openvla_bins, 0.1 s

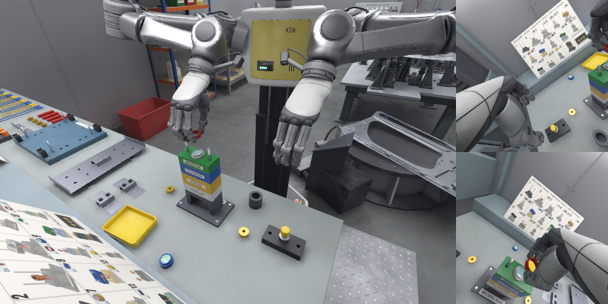R -82 -50 579, 4 82 57, -53 50 -68, 28, tips 16 32 132, 25 74 134, 6 79 135, -11 81 131. L 136 -7 485, 3 82 57, 53 -50 68, 68, tips 12 -9 133, 25 -93 136, 6 -93 135, -12 -93 131. Base. Camera 570, -4 -82 -57

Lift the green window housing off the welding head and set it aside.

128 128 128 128 128 128 104 128 126 128 128 128 128 128 128 128 128 128 128 128 128 128 128 128 128 167 128 128 128 128 128 128 128 128 128 128 128 128 128 128 128
